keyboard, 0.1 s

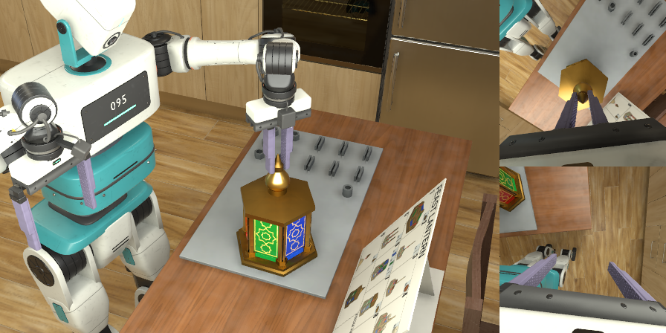R -360 829 917, 0 100 0, -57 0 -82, 128. L 53 863 1134, 0 100 0, 90 0 43, 25. Base. Camera 1997, -1 61 79, 100 1 0

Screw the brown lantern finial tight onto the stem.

L> z14
